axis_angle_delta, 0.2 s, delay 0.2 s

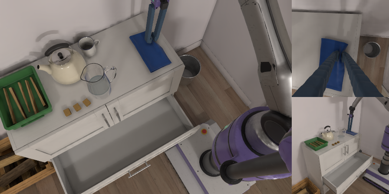R 790 81 881, 1 13 -99, -3 -99 -13, 11. Camera 94 528 2021, 32 -19 -93, -50 -87 1

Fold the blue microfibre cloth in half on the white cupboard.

position: 0.0 0.3 0.0; rotation: 1.00 0.00 -0.01 1.6; gripper: 0.5
